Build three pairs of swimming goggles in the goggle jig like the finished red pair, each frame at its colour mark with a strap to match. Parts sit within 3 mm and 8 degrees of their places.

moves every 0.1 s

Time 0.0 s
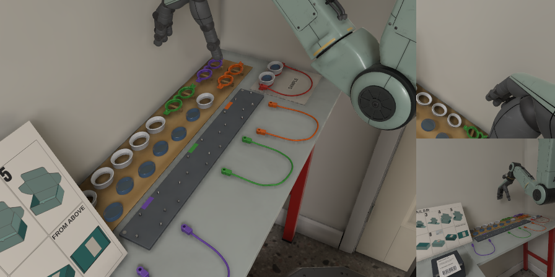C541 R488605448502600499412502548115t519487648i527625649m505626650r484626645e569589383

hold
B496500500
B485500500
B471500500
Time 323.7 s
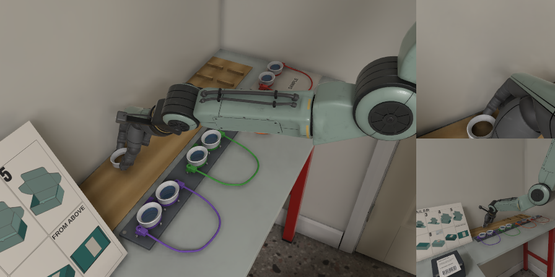C541 R451660425457589486473502596025t520525648i520585650m508553580r487550571e566588376

R500493500t501507499i501494499m500501500
R500495500t500508499i501493499m500501498r500501498
Rt500509499i501492499m500501497
Rr500501498
Ri501491499m500500498r500500498
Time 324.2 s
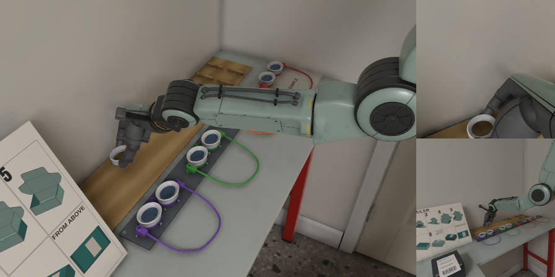C541 R451659425457589486473502596025t520526648i520585650m508554577r487551569e566588376

R500499500
R501493501
R503488503t500507499i501493499
R512488510t500504499i501496499r500500501
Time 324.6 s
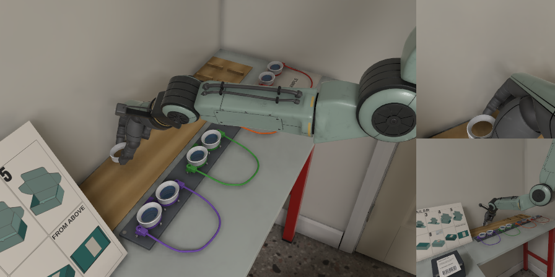C541 R451657425457589486473502596025t520525649i520585650m508554576r487551567e568589376

R522491517m500499502r500500502
R527495520m500499504r500499503
R529498521500499500500t500505499i500495499
R529501521t500506499i500494499m500500501
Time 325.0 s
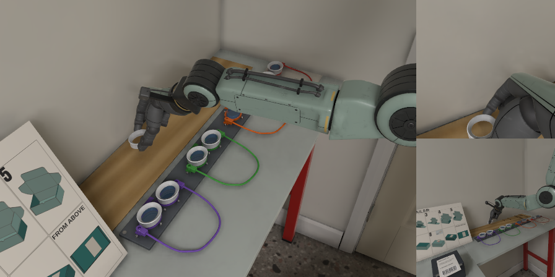C541 R462653434457589486472502596025t520525648i520585650m508553580r487550570e576591375

R528501521t500507499i500493499
R528500521501499500500t500508499i501492499m500501498r500501498
R529501521t500509499m500501497
R528501522
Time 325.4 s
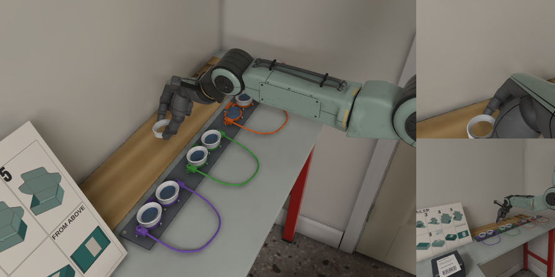C541 R475654443458589486471501596025t520525648i520585650m508554578r487551569e584593375

R528500522500500500500r500501499
R528500523500499500500m500500499
R528501523
R528500522
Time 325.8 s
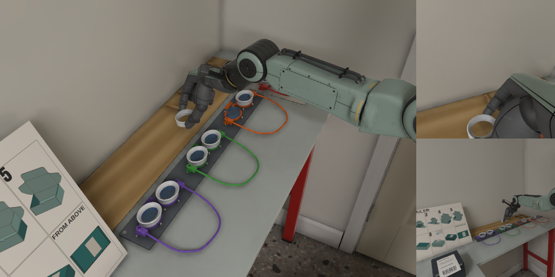C541 R488654453457589485469501595025t520526648i520585650m508554576r487552568e588593375

R529500521
R530500518
R532500515500499500500
R534500512
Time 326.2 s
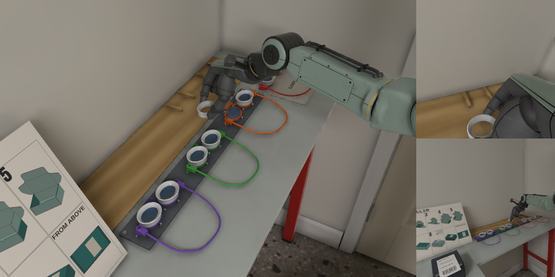C541 R501654461457589485469501595025t520526648i520585650m508554576r487552568e592594374

R534501509
R528502507
R522505505500499499500
R514506504
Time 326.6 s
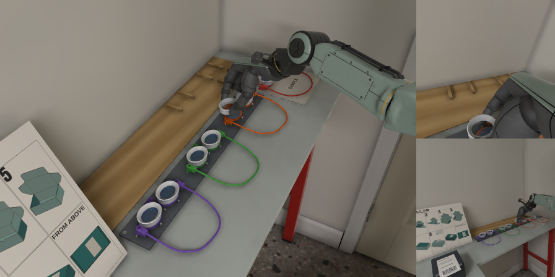C541 R513654464457589485468501595025t520526648i520585650m508554576r487552568e595594371

R507506502
R503504501
hold
hold
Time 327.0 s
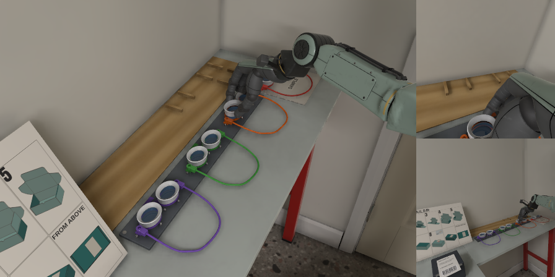C541 R516657465458589484468501595025t520526648i520585650m508554576r487552568e595594371

Rt500509498i501490498
R500500500501501501500t501511498i502489498
R501501500501502501500t501512498i502488498
R502503499r500500499
R501504500
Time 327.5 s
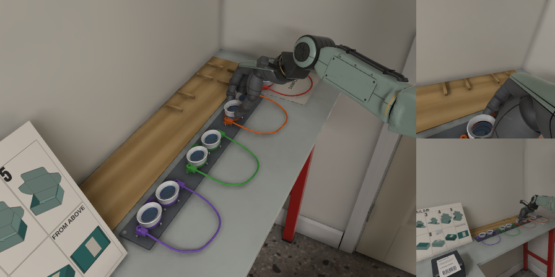C541 R516657465457589486469500595024t520526648i520585650m508554576r487552568e596594370

R500505500t500510499i501490498
R500504500t500506499i500493499
R500504500t500505499i500494499m500500501r500499501
R501503500m500499502r500499502
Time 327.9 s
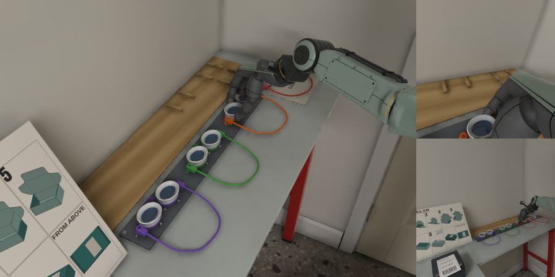C541 R517659465457589486469500595025t520525649i520585650m508554576r487552567e596594371

Rm500499503r500499503
R500502500t500507499i501493499
Rt500508499i501492499m500501500r500500501
Rt500510499i501491498m500501498r500500499
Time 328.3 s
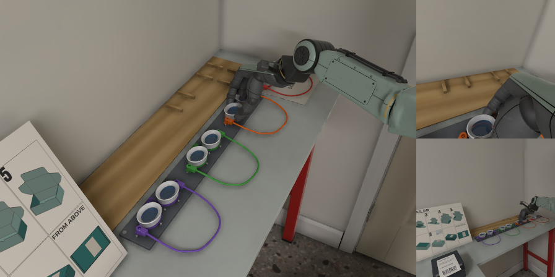C541 R517659465457589486469500595025t520525648i520585650m508554578r487551570e595594371

Rt500511499i502490498r500501498
Rt500512498i502488498
Rm500500499
hold
Rt500509498i501490498
Rt500504499i500496499
Rt500499500i500501500m500500501
R500500499
Rt500499500i500501500
Rt500499500i500501500
Rt500497500i500502500
Rt500494500i500507500m500499503r500499503
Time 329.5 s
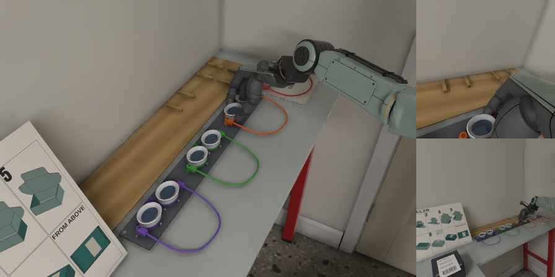C541 R517659465457589486469500595028t520523649i520588650m508554577r487552568e596594370

Rm500499506r500497507
Rt499497500m500498509r500497508
Rm500499508r500498507
Rm500500506r500500505
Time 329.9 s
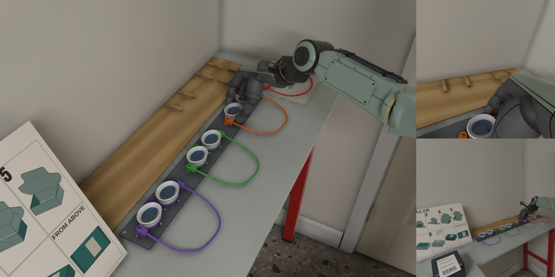C541 R517659465457589486469500595035t520519649i520594650m508552586r487548576e596594370

Rr500500503
hold
Rm500500501
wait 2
R500494500
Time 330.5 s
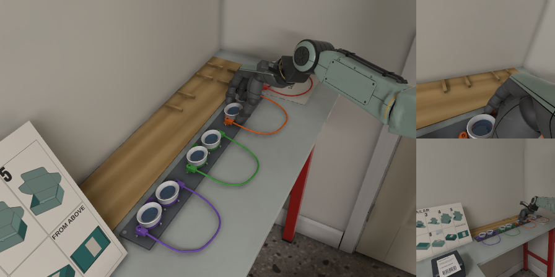C541 R517659465457589486469500595036t519519649i520594650m508552589r487548579e596594370

R500488500t500498500i499501500
R502483500
R503480500i500501500
R505481502t500496500i500504500
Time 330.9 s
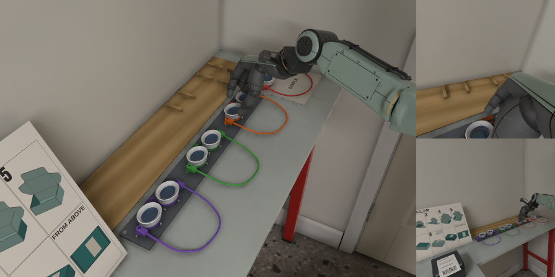C541 R517652465457589486469500595037t519517649i519595650m508552589r487548579e596594369

R508483503t500499500i500501500
R511484504t500496500i500504500
R513485505t500499500i500501500
R515486505t500495500i500505500
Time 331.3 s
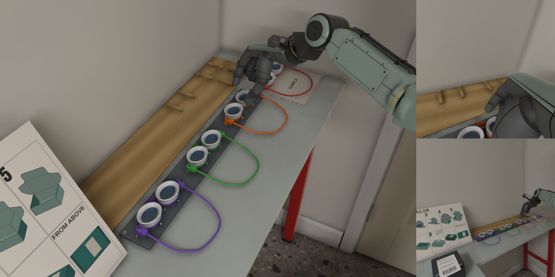C541 R522645467457589486469500595042t519514649i519598650m508552589r487548579e597594368

R516486505t500499500i500501500
R515486505t500496500i500504500
R515486505t500498500i500502500
R515486505t500495500i500505500
